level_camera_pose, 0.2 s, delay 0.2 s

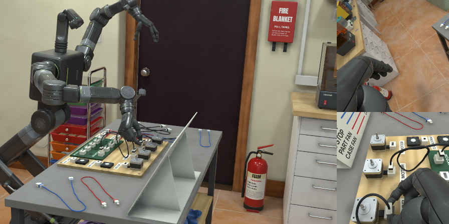R -86 590 1767, 58 79 -17, -47 16 -87, 3, tips 6 33 123, 18 57 124, 7 45 62, -10 43 56, -22 42 51. L -116 236 2511, 0 100 0, -97 0 24, 96, tips 15 12 123, 21 -106 124, 4 -106 125, -13 -107 122, -28 -104 102. Base. Camera 1498, 1 25 97, 100 -5 0
R478647692558579483453516413003t500500500i500500500m500500500r500500500l500500500 L471559878500600500403500524096t500500500i500500500m500500500r500500500l500500500 B500500500

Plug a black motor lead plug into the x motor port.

R479649692556581483451516414000t513538482i505467481r501500500 L471559877500600500403500524096
